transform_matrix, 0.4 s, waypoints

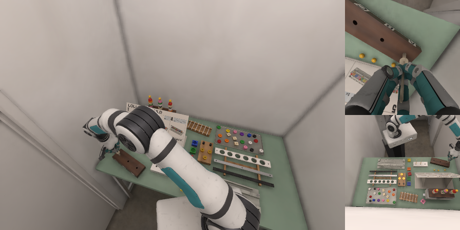R 514 454 119, 11 -11 -99, 88 47 5, 0, tips 0 -8 148, 10 -2 148, 7 6 147, -1 6 150, -6 -1 150. Base. Camera 22 179 877, 69 -10 -72, -14 -99 0
matrix: -0.463 0.879 0.112 0.514 0.874 0.474 -0.110 0.454 -0.150 0.047 -0.988 0.119; gripper: 0.000; thumb: 0.000 -0.008 0.148; index: 0.010 -0.002 0.148; middle: 0.007 0.006 0.147; ring: -0.001 0.006 0.150; little: -0.006 -0.001 0.150
base: 0.000 0.000 0.000

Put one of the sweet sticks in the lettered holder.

matrix: -0.463 0.879 0.112 0.513 0.873 0.474 -0.110 0.455 -0.150 0.047 -0.988 0.117; gripper: 0.008; thumb: 0.003 0.010 0.137; index: -0.008 0.002 0.137; middle: -0.004 -0.004 0.139; ring: 0.007 -0.014 0.138; little: 0.014 0.004 0.137
